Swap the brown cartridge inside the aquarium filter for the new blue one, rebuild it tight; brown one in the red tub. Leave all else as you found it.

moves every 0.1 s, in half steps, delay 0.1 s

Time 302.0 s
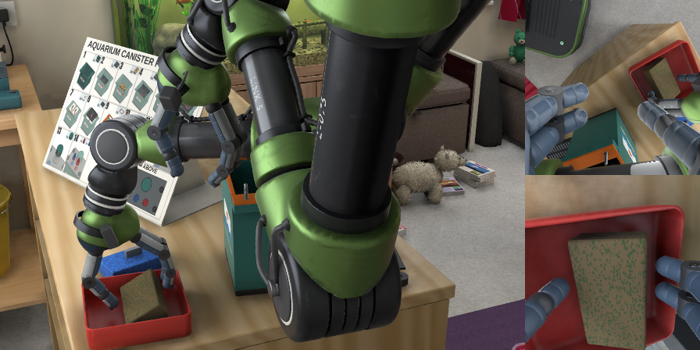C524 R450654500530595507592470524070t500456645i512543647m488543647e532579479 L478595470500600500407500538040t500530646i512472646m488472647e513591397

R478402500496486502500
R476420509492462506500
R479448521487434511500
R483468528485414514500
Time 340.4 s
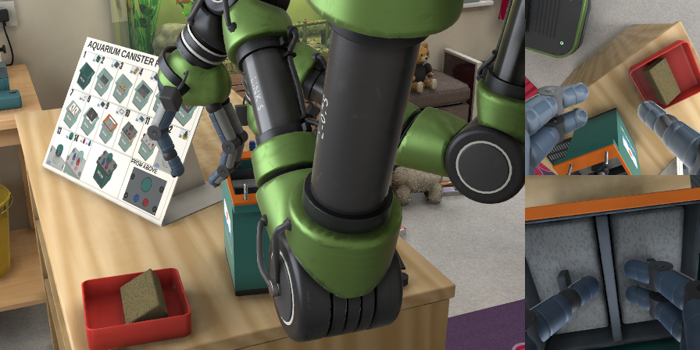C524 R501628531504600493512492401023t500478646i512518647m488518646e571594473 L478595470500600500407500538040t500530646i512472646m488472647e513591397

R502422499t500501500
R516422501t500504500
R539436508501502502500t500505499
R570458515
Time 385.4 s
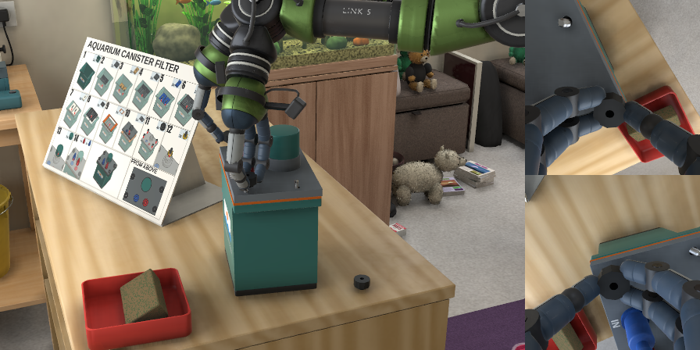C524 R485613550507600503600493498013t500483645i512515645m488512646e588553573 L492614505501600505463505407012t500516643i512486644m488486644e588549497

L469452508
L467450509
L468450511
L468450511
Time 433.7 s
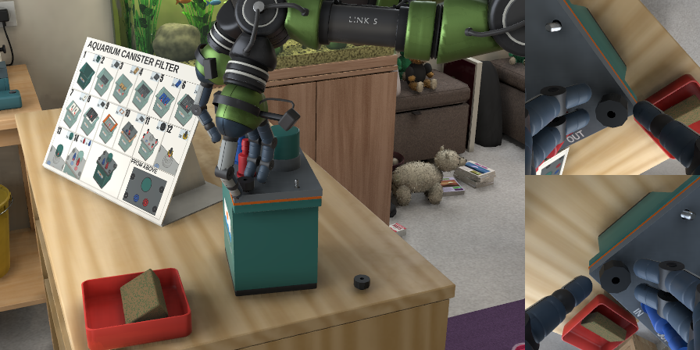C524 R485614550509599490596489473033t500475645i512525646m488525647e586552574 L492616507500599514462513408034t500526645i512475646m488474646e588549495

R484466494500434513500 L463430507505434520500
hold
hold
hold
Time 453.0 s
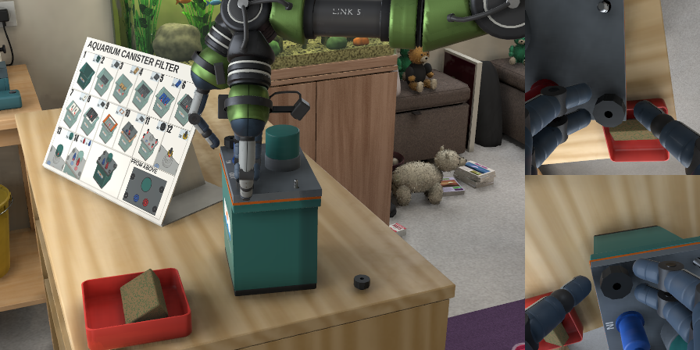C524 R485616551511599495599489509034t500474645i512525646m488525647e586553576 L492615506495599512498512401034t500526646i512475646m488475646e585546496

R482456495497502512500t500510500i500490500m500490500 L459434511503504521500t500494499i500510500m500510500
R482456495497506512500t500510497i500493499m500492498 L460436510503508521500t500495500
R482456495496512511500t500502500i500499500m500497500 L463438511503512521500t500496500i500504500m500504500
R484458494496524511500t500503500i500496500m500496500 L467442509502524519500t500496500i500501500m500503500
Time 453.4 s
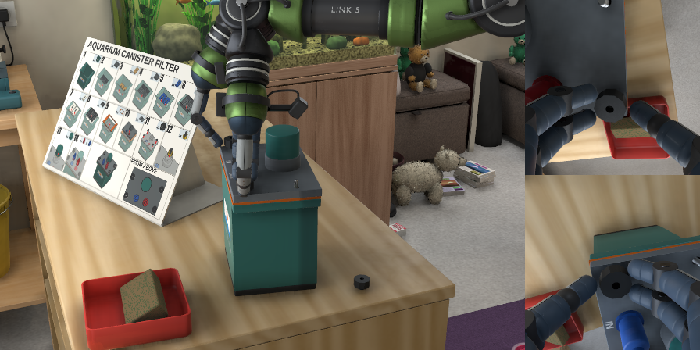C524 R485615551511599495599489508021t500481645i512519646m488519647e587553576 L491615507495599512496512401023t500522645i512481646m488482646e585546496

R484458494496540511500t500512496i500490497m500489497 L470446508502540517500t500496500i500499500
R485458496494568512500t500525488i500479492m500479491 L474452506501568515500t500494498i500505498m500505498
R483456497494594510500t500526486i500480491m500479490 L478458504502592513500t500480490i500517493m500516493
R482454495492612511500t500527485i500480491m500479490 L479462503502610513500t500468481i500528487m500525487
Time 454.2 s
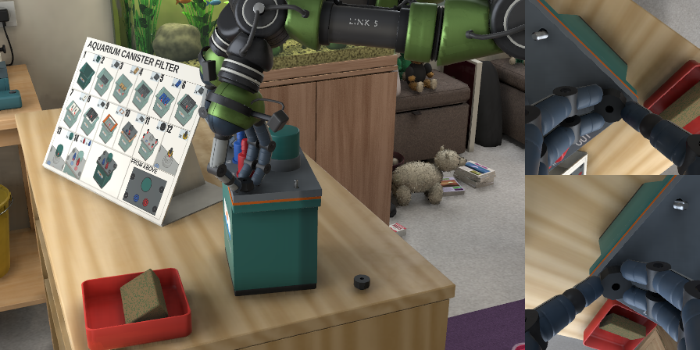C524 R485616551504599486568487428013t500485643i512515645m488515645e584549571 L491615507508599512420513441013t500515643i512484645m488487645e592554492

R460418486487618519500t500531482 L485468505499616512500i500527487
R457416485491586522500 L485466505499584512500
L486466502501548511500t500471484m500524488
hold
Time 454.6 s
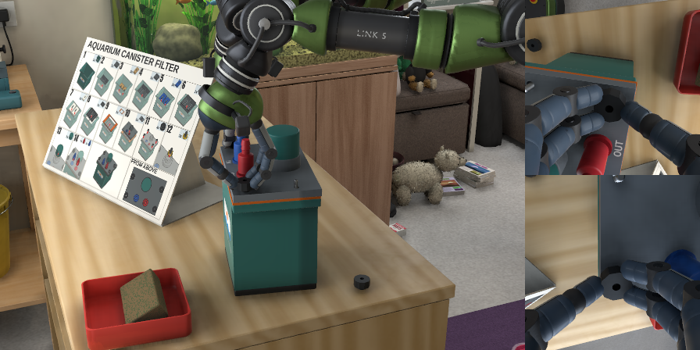C524 R486616551496599486517487402013t500485643i512515645m488515645e578543568 L491615508512599506401512495013t500515643i512484646m488487645e593555490

R455416484492506524500 Lt500473485i500527488
Lt500474485i500526488m500524488
Lt500474486m500523489
hold
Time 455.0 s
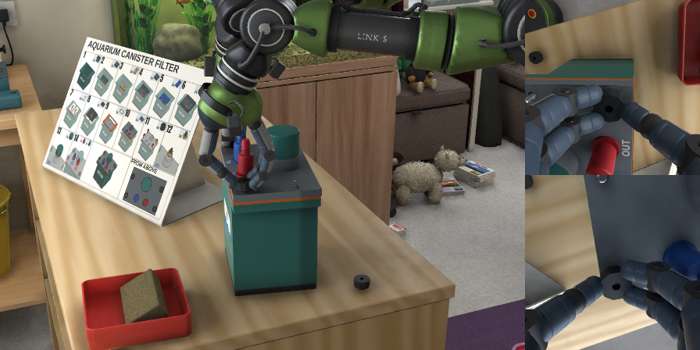C524 R486616551496599487512487402013t500485643i512515645m488515645e578542568 L491615508512599505401512500013t500515643i512483646m488486645e593555490

Lt500475486
L487468502
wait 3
R455418486492498526500t500526486i500479490m500478489 Lt500478490i500522491m500520491
R455420486494494525500t500511496i500491497m500490497 L486468502502494508500t500491496i500510497m500509497
R458422487494482525500t500499500i500501500m500501500 L487468500502482508500t500501500i500499500m500499500
R460428486495464522500t500498500i500502500m500502500 L487468500502464508500t500502500i500498500m500498500
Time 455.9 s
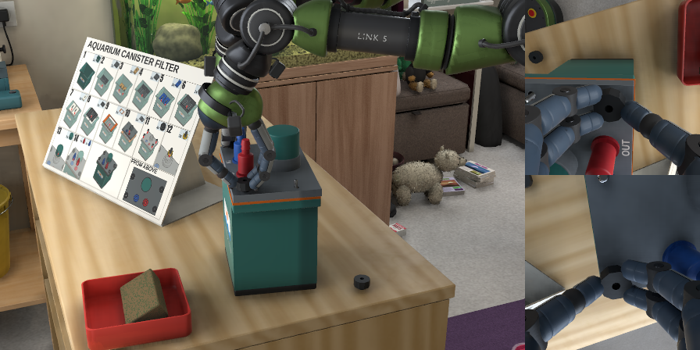C524 R486615551496599487515487402015t500484644i512516646m488515646e578543568 L490615508512599506401512498015t500516643i512482646m488485646e593555490

R463436489497434521500t500498500i500503500m500503500 L488468499502432508500t500503500i500498500m500498500
R469444491500406518500t500497500i500503500m500504500 L491468500503404507500t500504500i500497499m500498499
R474452492502386517500t500494500i500506500m500507500 L489466501504384509500t500507501i500495500m500493500
R480456494502378514500t500492501i500506500 L487464502503374512500i500495500m500492500
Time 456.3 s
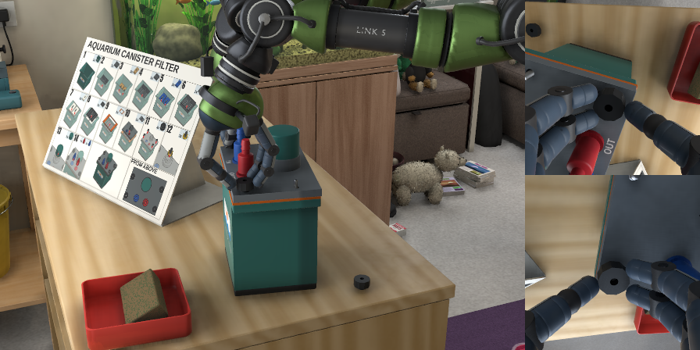C524 R485615550501599485555487417024t500479644i512520646m488520646e583548570 L491615507509599511411513456023t500520644i512478646m488481646e593554492

R482462495502376514500t500495502i500505501m500505501 L483458502503372512500t500505501m500494500
R485466496502374514500 L479450503504372513500t500503501m500497500
R484466494502374514500 L473440504505372515500t500502501
R485466496502380514500m500501500 L466432508507380519500
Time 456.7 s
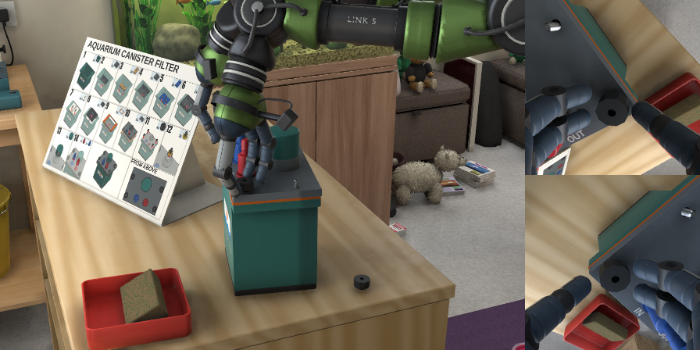C524 R485615550509599490595489471034t500474646i512525647m488524647e586552574 L492616507501599514460513409033t500525645i512475646m488475646e588550495

R482464495502412513500 L463430507505412520500
R485464496500450513500
R485464496 L461430507503480521500
hold
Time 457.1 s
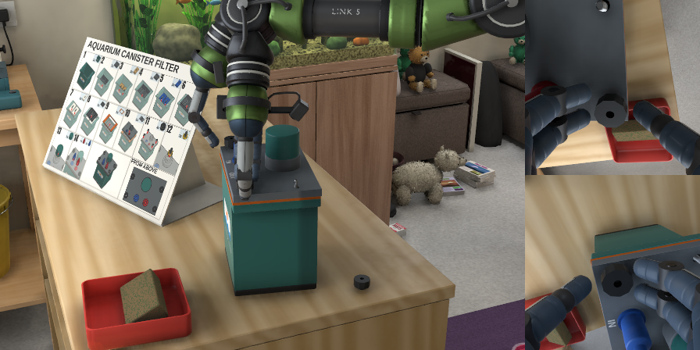C524 R484615551511599495599489509034t500474646i512525647m488525647e587553575 L492616507496599512497512401034t500526645i512475646m488475646e585546497

hold
hold
Rt500506500i500491500m500495500 Lt500492500i500508500m500507500
R481458493496502511500i500490500 L460432510506504522500t500496499i500503499m500503499
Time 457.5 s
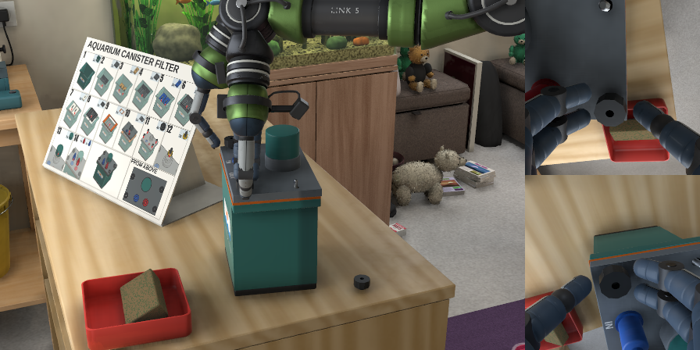C524 R485615551511599495599490509034t500474646i512525647m488525647e587553576 L492615507496599512498512401033t500526645i512475646m488475646e584546497

R481458493496506511500t500506500i500495500m500495500 L462436509506508522500t500482493i500514496m500514496
R482458495496512511500t500506500i500495500m500495500 L466438508503512521500t500496500i500505500m500504500
R482458495496524511500i500500499m500495500 L468442507502524519500t500503501i500503501
R482458495496540511500t500501500i500498500m500499500 L470444508502540517500t500496499i500502500m500502500
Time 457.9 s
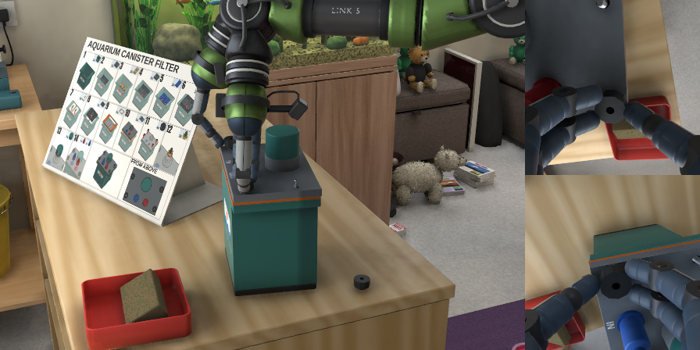C524 R485615551511599494599489506020t500482646i512518647m488519647e587553575 L491615507496599512494512401018t500518644i512483645m488483645e585546496

R483458497494568512500t500508496i500493497m500495498 L472452507501568515500t500478489i500516493m500516493
R483456497494594512500t500515493i500488496m500491496 L476458505501592515500t500471484i500521490m500521490
R480454496493612512500i500488496m500490496 L478460506500612513500t500471484i500521490m500522490
R480448494493620512500t500517493i500486495m500489496 L481462507499620512500t500470482i500524488m500523489
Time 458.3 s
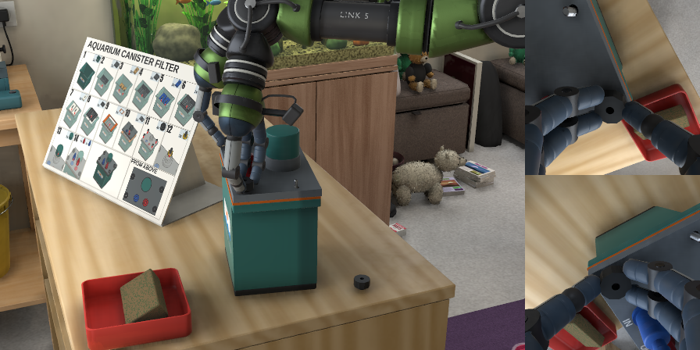C524 R485616551509599490594488469016t500483645i512517646m488517646e587553574 L491615507501599513459512410014t500516643i512485645m488485644e588549495

R474442492491622513500t500521490i500483493m500486494 L483466506499622512500t500467479i500527486m500526487
R471434490490624516500t500524487i500480491m500483493 L485468505499622512500t500466478i500529485m500527486
R465426488489624519500t500525487m500483493 L486468507501624511500t500465477i500530484m500529485
R460418486488618521500t500526486i500480491m500482492 L486468507501618511500
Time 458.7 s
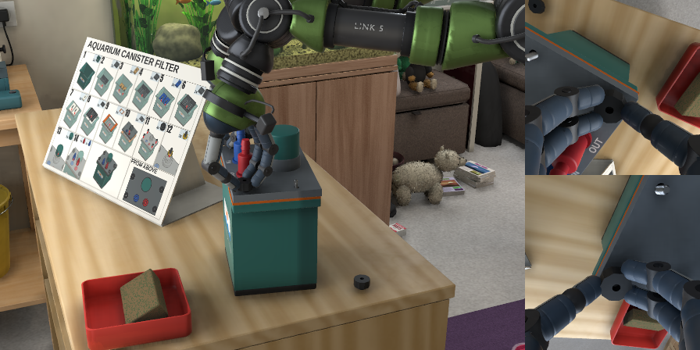C524 R485616551502599486555487417014t500484644i512515646m488516645e583549571 L491615507509599510411513455013t500515642i512485645m488485644e592554492

R458414487489586523500t500527485i500478490m500480491 L486466507501586511500
R457414485t500528485i500477490m500479491
Rt500528484i500476489m500478490 L487466504501518511500
Rt500529484m500477490
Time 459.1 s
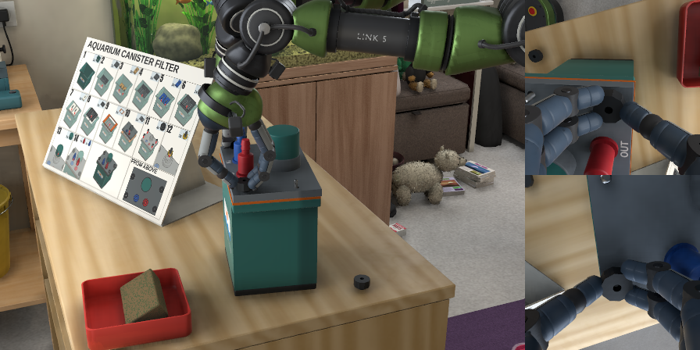C524 R486616551496599487512487402013t500485643i512515645m488516645e578543568 L490615507512599506401512499012t500515642i512485645m488485645e593555490

hold
hold
L488468503
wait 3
R455416486494498525500t500518492i500485494m500486495 Lt500478489i500520491m500519492
R455418486494494525500t500503499i500497499m500497499 L487466504502494508500t500496499i500504499m500504499
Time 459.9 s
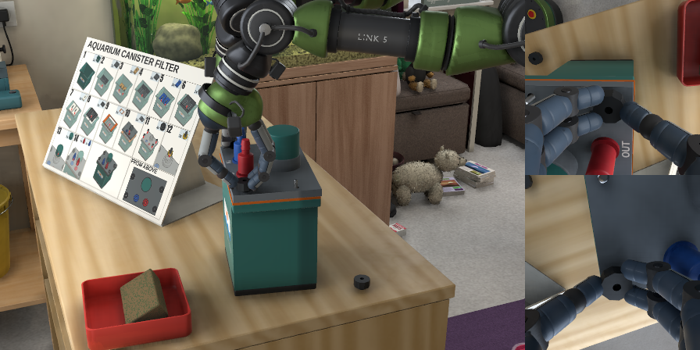C524 R486616551496599487512487402014t500485644i512516646m488516645e578543568 L490615507512599505401512500013t500515642i512485645m488485645e593555490

R457420485493482523500t500499500i500501500m500501500 L487466504502480508500t500501500i500499500m500499500
R461426488495466522500t500498500i500502500m500502500 L487468502502464508500t500502500i500498500m500498500
R464434491496436520500t500498500i500503500m500504500 L489470501504434509500t500503500i500497500m500497500
R470442492500406518500t500495500i500506500m500506500 L489468501504406509500t500503500i500497500
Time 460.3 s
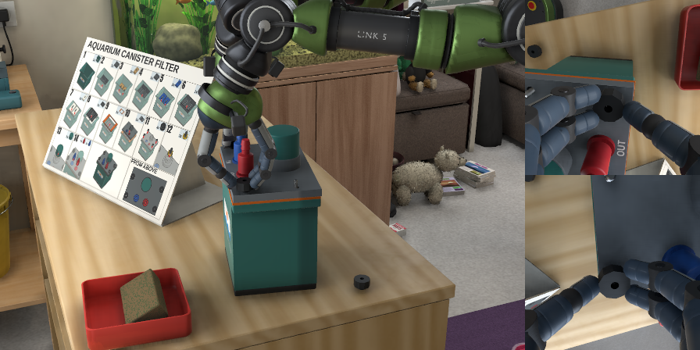C524 R486615551497599486523487404019t500481644i512518646m488517646e579544568 L490615507511599507401512489018t500517643i512482646m488482646e593555490

R474450492502386517500t500493500i500507500m500506500 L489466501504384509500m500498499
R477456493502376517500t500493501m500505501 L487464502504374509500t500501499i500499499
R482462495502374514500t500496501 L484458503503372512500i500499500m500498500
R482466495502374514500 L479450503504372513500t500499500i500499500
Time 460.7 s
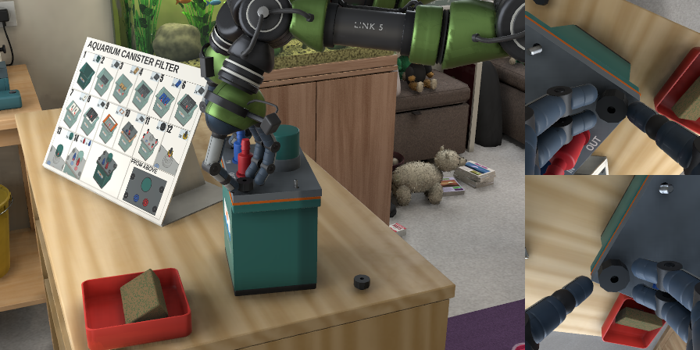C524 R484614551505599487580488441033t500474645i512525646m488524646e585551572 L491616507505599514431514429023t500520643i512480645m488480645e591553493

R484466494502374514500m500501500 L474442506505372515500
R484466494502380514500 L468434507507378519500
R482464495500412513500 L465432506505410520500
hold
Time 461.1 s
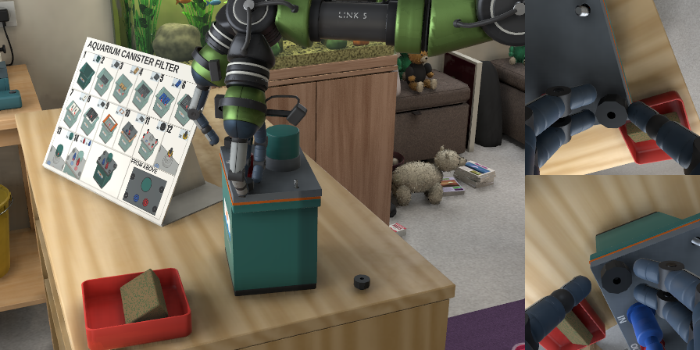C524 R484615550511599494599489501034t500474645i512525646m488525646e586553575 L492616507497599513489513401024t500520643i512479645m488479645e586547496

hold
L460428508t500503501i500498501m500498501
Lt500505502i500497501m500497501
Lt500505502i500497501
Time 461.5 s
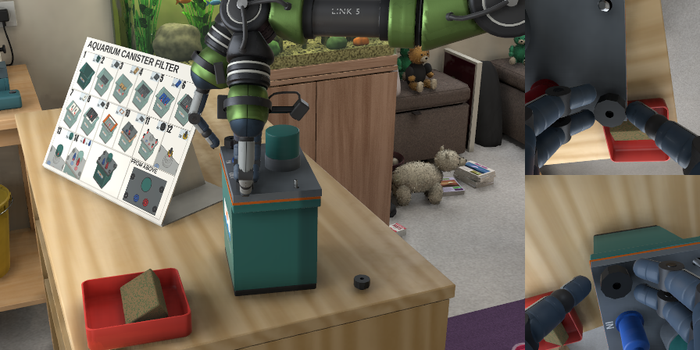C524 R485615551512599495599489509034t500474645i512525646m488525646e586553576 L492616507495599512498512401027t500522644i512478646m488478646e585546497

Rt500508500i500492500m500492500 Lt500499502i500504501m500503501
R482458495t500504499i500497500m500497500 Lt500497501
R482458495497504512500t500519493i500486496m500486496 L465436510505504520500t500496500i500505500
R484458494497508512500t500505500i500496500m500495500 L467438509505508520500t500495500i500506500m500505500
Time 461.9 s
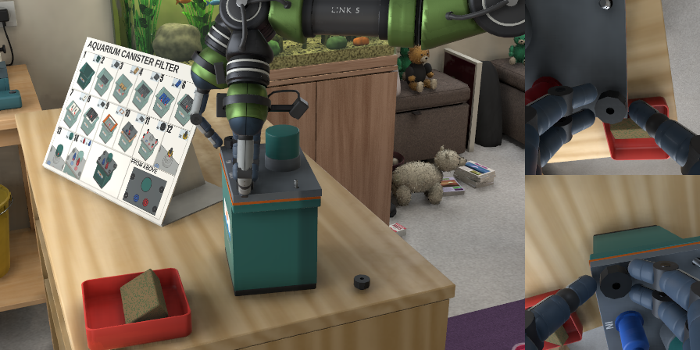C524 R485616551512599494599489509021t500481644i512520646m488519646e586553576 L492615507495599512497512401023t500521646i512481647m488480647e585546497

R484458494497518512500t500502502i500497501 L466440508502518519500t500499500i500502500m500501500
R484458494497530512500t500508498i500493499m500492498 L468444507502532519500t500489496i500509497m500508497
R485460496496554511500t500525486i500480491m500479490 L472450507502554517500t500479490i500516493m500516493
R483458497494582510500t500535476i500472485m500472485 L474454506501582515500t500478490i500517493m500517493
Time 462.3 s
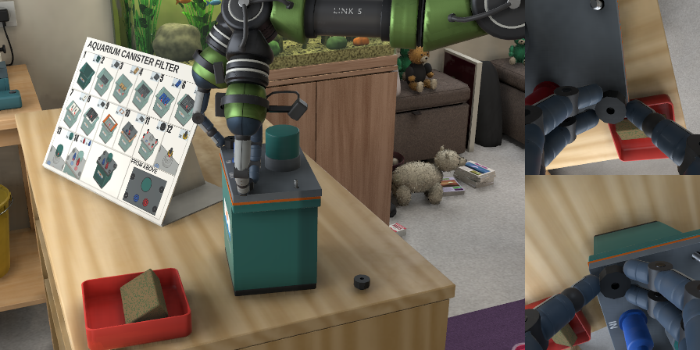C524 R485615551510599493599489495015t500484644i512516646m488516646e587553575 L491615507497599513483512402016t500517645i512485646m488483646e586548496

R483456497494604510500t500530481i500477488m500477488 L478458506500604513500t500478489i500517493m500517493
R482450495492616511500t500530482i500475489m500475488 L480460505499616512500t500473485i500521490m500521490
R481446493493622512500t500532481i500473488m500472487 L481462507499620512500t500472485i500522490m500523490
R477438493492624515500t500535478i500472486m500471485 L483466506499622512500t500471484i500523489m500524489
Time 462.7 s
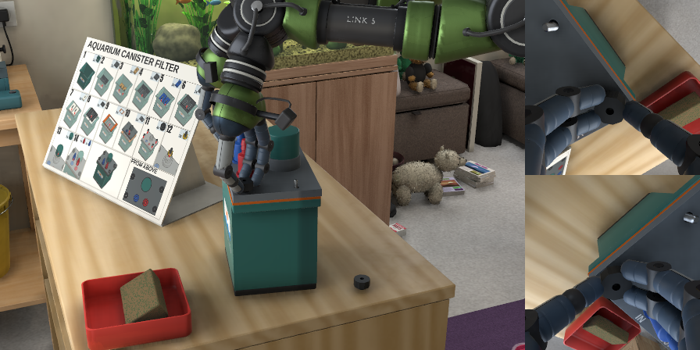C524 R485616551506599487579487441013t500485643i512515645m488515645e585551572 L491615507506599512431513428014t500516644i512486646m488484645e591553493

R471432490491624518500 L486466507501622511500i500524488
R464422486487624519500t500534478 L486466507501624511500
R460418486488604521500t500534479m500471486 L486466507501602511500
R457416485491568522500 L487466506501568511500
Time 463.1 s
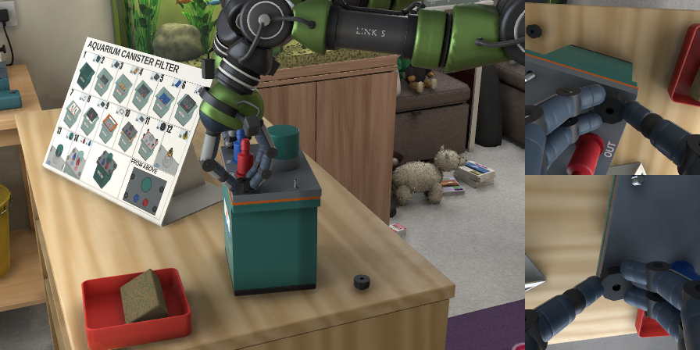C524 R486616551498599486526487404013t500485643i512515645m488515645e580545569 L491615507512599507402513486014t500516644i512486646m488485645e593555490

R457416485492534524500
R455416484492512526500 Lt500472485i500523489m500522490
Rt500533480i500473487m500472486 L487466504503502510500
hold
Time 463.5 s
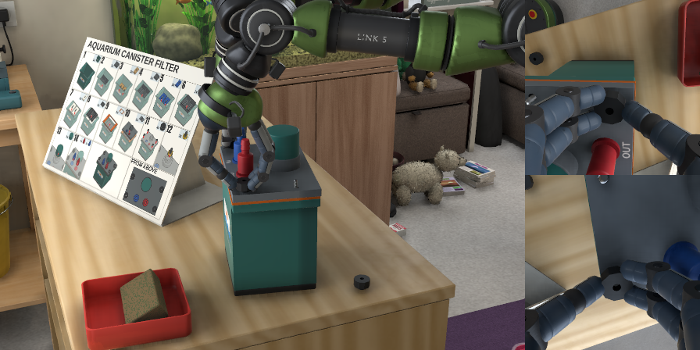C524 R486616551496599487512487402013t500485643i512515645m488515645e578543568 L491615507512599505401512500014t500516644i512486646m488484645e593555490

R455416484
R461422488 Lt500473486i500522489
hold
hold
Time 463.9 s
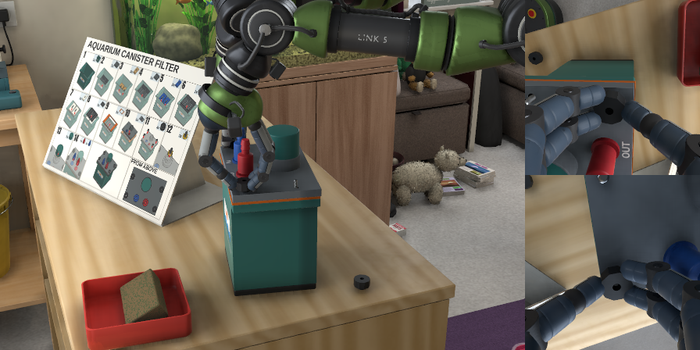C524 R486616551495599486512487402013t500485643i512515645m488515645e579544568 L490616507512599506401512500013t500516644i512486646m488484646e593555490

Rt500532481
R463426489
hold
hold
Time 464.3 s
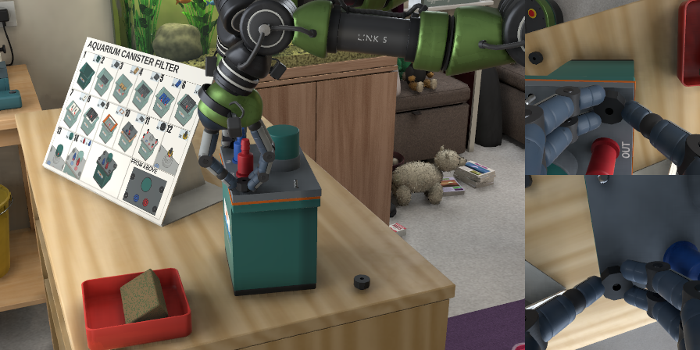C524 R486616551494599486512487402013t500485643i512515645m488515645e579544568 L490616507512599506401512500013t500516644i512486646m488484646e593555490

hold
R461424488t500531482i500475488m500473487 Lt500475487i500522490m500521491
R458422487493498523500t500516493i500487495m500486495 Lt500487495i500511496m500511496
R455418484494494520500t500499500i500500501m500500501 L488466503500494509500t500501500i500500501m500500501
R457420485495482522500t500498500i500501500m500501500 L488466503503482510500t500502500i500498500m500499500
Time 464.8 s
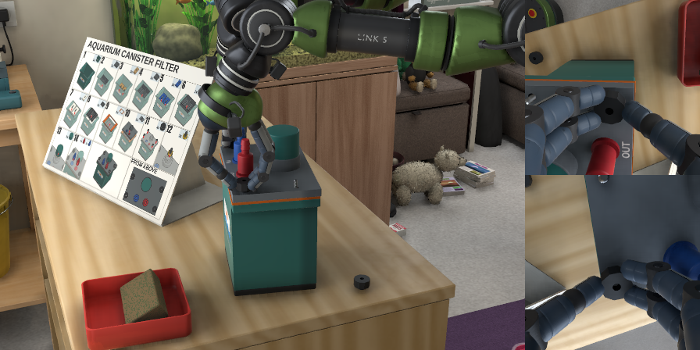C524 R486616551495599486513487402014t500484643i512516646m488516646e579544568 L491615507512599506401512499015t500517644i512485646m488483646e593555490

R458426487497464521500t500498500i500502500m500503500 L488468503503464510500t500502500i500497500m500498500
R463434489497434521500t500498499i500503499m500504499 L488468503504434509500t500503499i500496499m500497499
R466440490498406519500t500495501i500507500m500507500 L487468502503406507500t500506500i500492499m500494499
R472448492500386518500t500492501i500508500 L487464502504386509500t500508501i500491500m500494500
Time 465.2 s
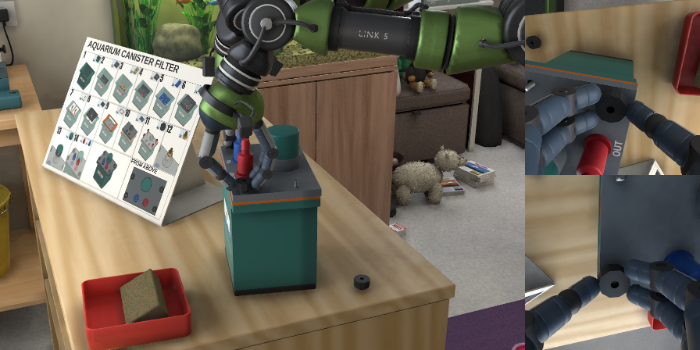C524 R485615551499599486541487410022t500480643i512519646m488520646e581547569 L491615507510599510405513470023t500521644i512481646m488480646e593555491

R475454494501378515500t500492502i500506501 L485460501503378510500t500505502i500494501
R480462494502376514500t500496502 L481454502504374513500
R484464494504374513500t500499501 L475448503505374515500
R484466494502374514500 L469440506506372517500
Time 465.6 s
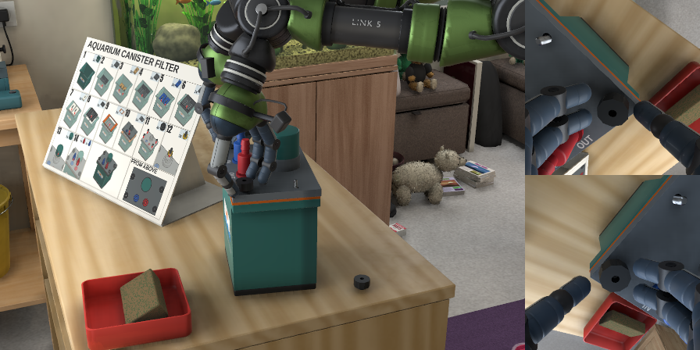C524 R484614550508599488589488455034t500474645i512525646m488524646e585551573 L492616507503599514445513418034t500526646i512474647m488476646e590552494

R484466494502380514500m500501500 L463434507507380519500
R482464495501412515500 L463432507505412520500
L461430507503450521500
hold
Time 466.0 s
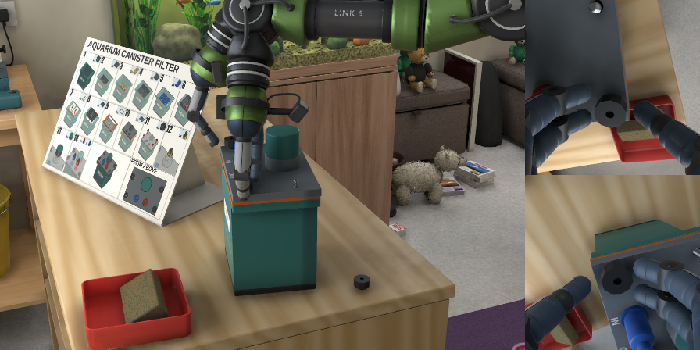C524 R484615550511599495599489507034t500474645i512525647m488525646e586553575 L492616507496599512495512401033t500526646i512475647m488476646e585546496

hold
hold
R482458495 L461430507506500522500
hold
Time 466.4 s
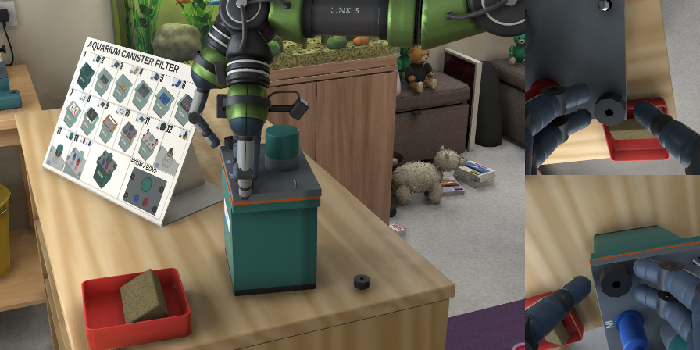C524 R485615551511599495599489509034t500474645i512525647m488525646e587553576 L492615507495599512498512401033t500526646i512475647m488476646e584546497

hold
L464436508
Rt500508500i500492500m500493500 Lt500495500i500509500m500507501
Rt500504499i500497499m500497500 Li500510500m500509501
R483458493497504512500t500518493i500485495m500486496 L464438508505504520500t500494500i500505500m500504500
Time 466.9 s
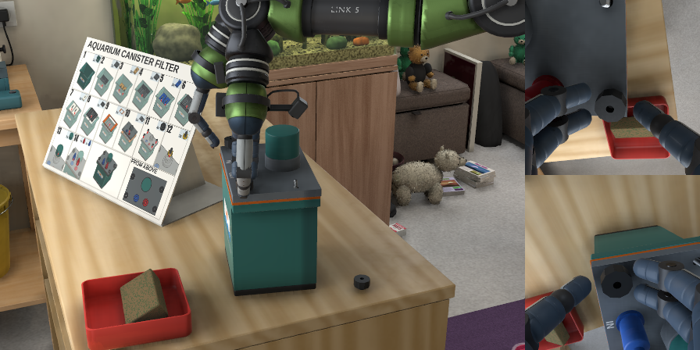C524 R484615551511599495599489509032t500475645i512524647m488524646e587553576 L491615507495599512498512401032t500525646i512476647m488476646e584546496

R481458493496508511500t500504500i500495500m500496500 L466438508503510521500t500494500i500505500m500505500
R481458493496518511500i500501501m500497501 L466440508502520519500t500499500i500501500m500502500
R480458494496530511500t500507498i500493498m500493498 L468442507502532519500t500491497i500508498m500509498
R482458495494552512500t500525487i500479491m500479491 L472448507502552517500t500484492i500514494m500515494
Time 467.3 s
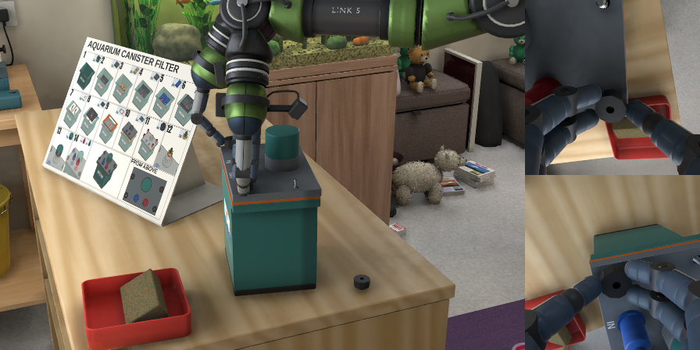C524 R485615551511599494599489505019t500482644i512519646m488518646e586553575 L491615507495599512493512401020t500519646i512483647m488482647e585546496

R480456496494580512500t500537474i500469483m500470483 L476456505501580515500t500481491i500516494m500516494
R480454496493604512500t500534477i500470485m500471485 L478460504500602513500t500483492i500513494m500514494
R480450494493618512500t500535476i500469484m500469484 L480462505499616512500t500483493i500514495m500514495
R479444493491622513500t500534477 L485466505499620512500t500483493i500515494m500514494
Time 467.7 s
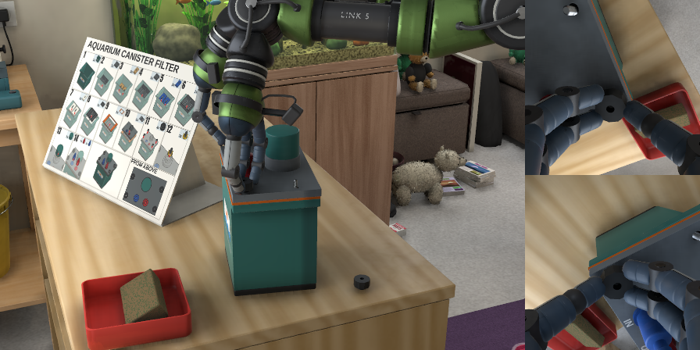C524 R485616551509599489592488462013t500486642i512516645m488516645e586552573 L491615507502599514451513414015t500517644i512485646m488485646e590551494

R473436491492624515500i500469484 L485468505498622510500t500482493i500516494m500515494
R470430488491624518500 L487470506498624510500
R463420487489624519500 L487470506498624510500t500480491i500517493m500516493
R459416484488602521500 L487470506499602512500t500478490i500518492m500517492
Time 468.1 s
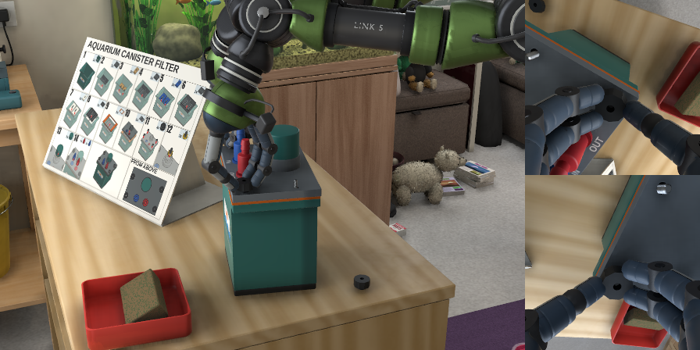C524 R485616551501599486547487413012t500486642i512516645m488515645e581546570 L491615507510599509408513463015t500517644i512485646m488486646e593554491

R457414485489568523500 L487470504501566511500t500479490
R456414483 Lt500480491i500518493m500517493
Lt500482492m500516493
hold
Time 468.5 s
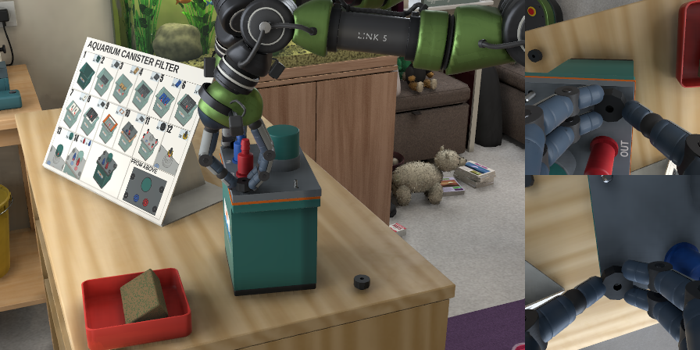C524 R486616552496599486512487402012t500486642i512516645m488516645e578543568 L490615507512599505401512499014t500516644i512484646m488485646e593555490

hold
R455416484494496525500t500527485i500476489m500476489 Lt500487495i500513495m500512496
R456418483494492525500t500510496i500491497m500491497 L489468501502494508500t500495499i500505499m500504499
R457420485495480522500t500499500i500501500m500501500 L489470501502482508500t500501500i500499500m500499500
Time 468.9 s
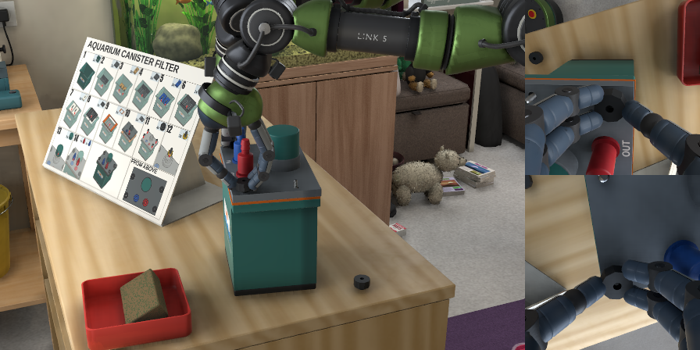C524 R486616552495599487512487402013t500486642i512516645m488516645e578543568 L490615507512599505401512500015t500517644i512484646m488485646e593555490

R460424486495464522500t500498500i500502500m500502500 L489470501502464508500t500502500i500498500m500498500
R463434487496436520500t500498500i500503500m500504500 L491470500502434508500t500503499i500497499m500497499
R468442489498408519500t500498500i500503500m500504500 L491470500504406509500t500504500i500496500m500497500
R473448491500386518500 L489466501504384509500t500508501i500492500m500492500
